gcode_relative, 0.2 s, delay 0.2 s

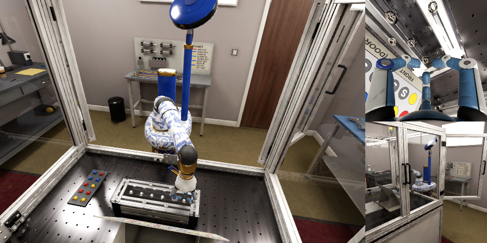R 649 208 964, 0 0 -100, -38 93 0, 27, tips 0 -21 133, 19 11 133, -18 11 133. Base. Camera 1169 209 1682, -85 -5 -52, -9 100 5

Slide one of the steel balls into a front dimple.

G91 G1 X-0.3 Y-0.1 Z-8.5 A0.0 B0.0 C0.0 S27.2
